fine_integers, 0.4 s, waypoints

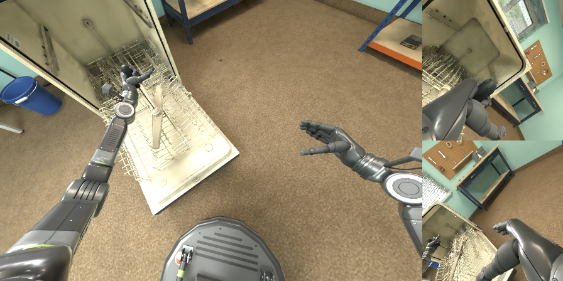R 561 -191 374, 10 97 -24, 98 -14 -15, 96, tips 15 -12 123, 21 106 124, 4 106 125, -13 107 122, -28 104 102. L 790 446 416, 88 -48 5, -47 -88 -5, 24, tips 13 0 123, 20 -39 67, 5 -39 67, -9 -35 61, -18 -29 68. Camera 329 19 800, 38 17 -91, 18 -98 -11
56138,-19068,37448,-15454,-11841,-10549,9600,1503,-1199,12308,2109,10568,12423,399,10622,12529,-1251,10673,12161,-2812,10440,10220,79009,44559,41626,18961,-5365,20213,2383,1339,13,12348,2040,-3890,6666,507,-3851,6654,-898,-3493,6077,-1756,-2941,6828

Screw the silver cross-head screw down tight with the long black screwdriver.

56116,-19102,37529,-15438,-11835,-10560,9600,1493,-1193,12310,2112,10562,12425,393,10616,12531,-1256,10666,12164,-2815,10434,10224,79672,47949,41717,21842,-848,23003,2589,1264,22,12407,2036,-4113,6279,474,-4121,6270,-779,-3821,5639,-1588,-2986,6847
